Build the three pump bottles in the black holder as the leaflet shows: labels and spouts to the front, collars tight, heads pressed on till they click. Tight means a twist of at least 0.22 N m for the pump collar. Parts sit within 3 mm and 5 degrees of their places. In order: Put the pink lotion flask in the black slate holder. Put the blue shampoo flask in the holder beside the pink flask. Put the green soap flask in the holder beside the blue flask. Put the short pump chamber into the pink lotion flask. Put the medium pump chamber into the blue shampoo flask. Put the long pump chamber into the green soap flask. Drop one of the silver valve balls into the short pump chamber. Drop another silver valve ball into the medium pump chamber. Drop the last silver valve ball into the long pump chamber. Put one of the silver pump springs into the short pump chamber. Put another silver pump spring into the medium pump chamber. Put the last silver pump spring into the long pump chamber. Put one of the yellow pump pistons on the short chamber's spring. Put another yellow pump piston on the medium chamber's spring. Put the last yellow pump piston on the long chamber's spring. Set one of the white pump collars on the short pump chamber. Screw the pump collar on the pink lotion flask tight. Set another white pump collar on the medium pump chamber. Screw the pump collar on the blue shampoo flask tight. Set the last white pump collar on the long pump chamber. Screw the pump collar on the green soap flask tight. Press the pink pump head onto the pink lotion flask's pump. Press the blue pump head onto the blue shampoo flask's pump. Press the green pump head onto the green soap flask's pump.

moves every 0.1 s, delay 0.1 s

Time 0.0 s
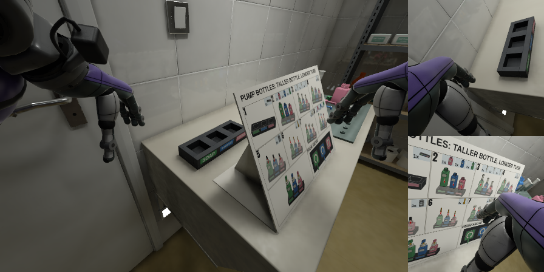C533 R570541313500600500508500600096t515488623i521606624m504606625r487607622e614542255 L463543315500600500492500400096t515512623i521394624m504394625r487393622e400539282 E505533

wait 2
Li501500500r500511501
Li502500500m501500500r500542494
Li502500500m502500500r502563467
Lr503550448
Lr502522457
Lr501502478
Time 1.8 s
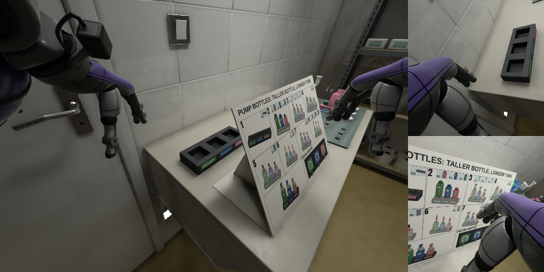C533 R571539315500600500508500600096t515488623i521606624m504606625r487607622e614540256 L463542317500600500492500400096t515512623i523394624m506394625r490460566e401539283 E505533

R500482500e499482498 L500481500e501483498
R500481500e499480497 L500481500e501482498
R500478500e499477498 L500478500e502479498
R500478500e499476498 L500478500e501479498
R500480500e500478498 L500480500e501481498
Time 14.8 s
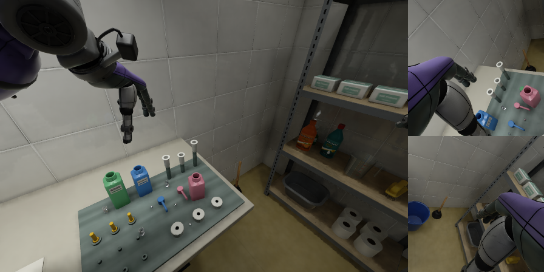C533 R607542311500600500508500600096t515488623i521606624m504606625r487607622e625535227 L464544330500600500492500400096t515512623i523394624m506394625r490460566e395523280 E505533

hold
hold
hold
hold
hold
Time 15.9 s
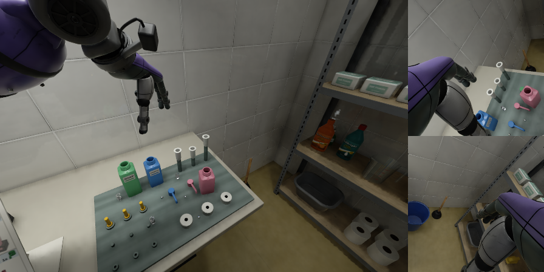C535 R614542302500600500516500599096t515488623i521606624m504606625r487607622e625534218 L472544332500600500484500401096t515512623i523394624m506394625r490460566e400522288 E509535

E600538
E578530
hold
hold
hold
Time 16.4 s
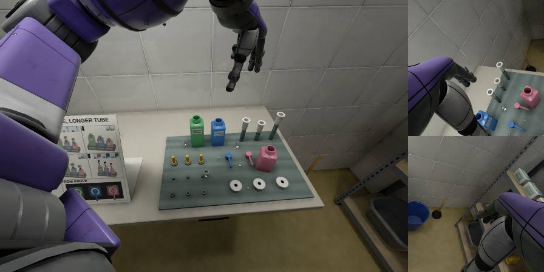C545 R635538244500600500560500580096t515488623i521606624m504606625r487607622e607530163 L523540335500600500441500420096t515512623i523394624m506394625r490460566e439518329 E536545

hold
hold
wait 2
L507511501500506500500
L515522502500512500500t500497501i500506501m500503500
L520530504500515500500t500492501i500511501m500508500
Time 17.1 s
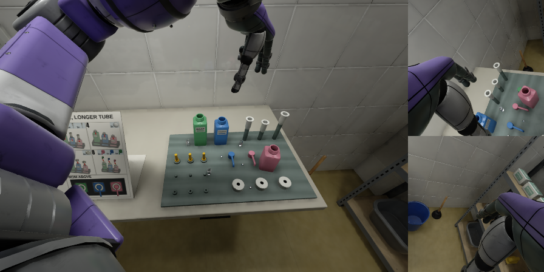C546 R636537242500600500561500580096t515488623i521606624m504606625r487607622e606530162 L526541335500600500437500423096t515512623i523394624m506394625r490460566e440519330 E537546

L523533504500517500500t500488501i500514501m500512500
L524535504500518499500t500489500i501512500m500512500
L524535503500519499500t500489500i501511500m500512500
L523534503500519499500t500488500i500510500m500512500
L523534504500518499500t500493500i500505500m500510500e511514502
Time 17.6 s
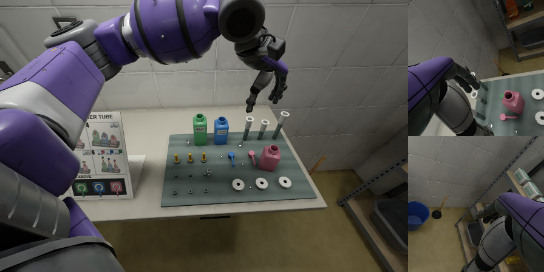C546 R636537242500600500561500580096t515488623i521606624m504606625r487607622e606530162 L539561337500600500413499450067t515496624i524415626m506411625r490460566e445529332 E537546

L524535504500518500500t500495500i500503500m500505500
L524535504501519500500t499500500m501500500
L524535504500519499500t500492500i500505500m500503500r500500499
L523534504500518499500t500498500i500501500m500501500r500500499
L523534503500518499500t501495500i500502500m500503500
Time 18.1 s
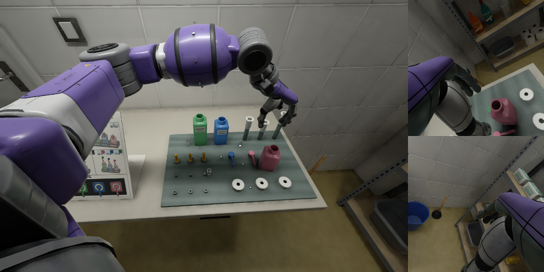C546 R636538242500600500561500580096t515488623i521606624m504606625r487607622e606530162 L552580339499600500401499483051t515486624i524421626m506419625r490460566e453538333 E537546

L523533503500518499500t500501500i500498500m500499500r500500501
L520529503501515499500m500499500
L515522503501511500500m500499500
L508512501500507500500
L502503500e502498500
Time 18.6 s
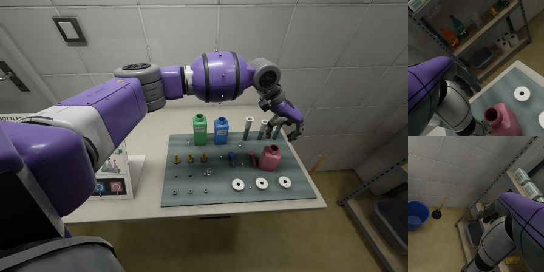C546 R636538242500600500561500580096t515488623i521606624m504606625r487607622e606530162 L563595341500600500401500510052t515486624i524420626m506419625r490460566e466546331 E537546

hold
hold
L500510500
L500520501501499500500
L500523501
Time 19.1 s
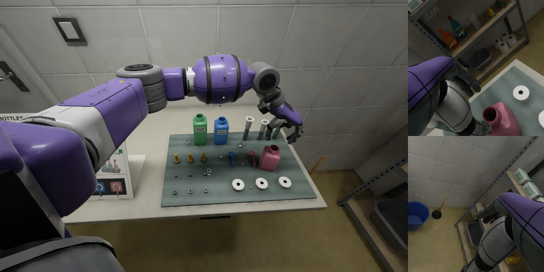C546 R636538242500600500561500580096t515488623i521606624m504606625r487607622e606530162 L563598341500600500401500511052t515487624i524420626m506419625r490460566e467547331 E537546

L500522501
L500519500
L500515500t500497500i500503500m500503500
L500511500t500495500i500505500m500505500
L499508500t500495500i500505500m500505500
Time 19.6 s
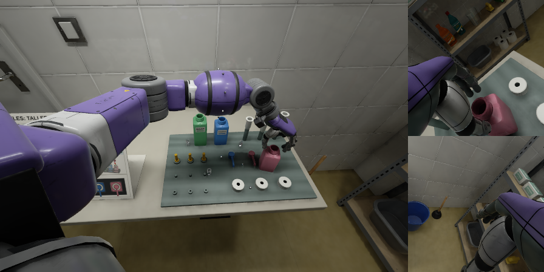C546 R636537242500600500561500580096t515488623i521606624m504606625r487607622e606530162 L563609341500600500401500510049t515485624i524421626m506421625r490460566e467552330 E537546

L499505500t500496500i500506500m500505500
Lt500496500i500506500m500505500
Lt500496500i500506500m500505500
Lt500496500i500506500m500505500
Lt500496500i500506500m500505500
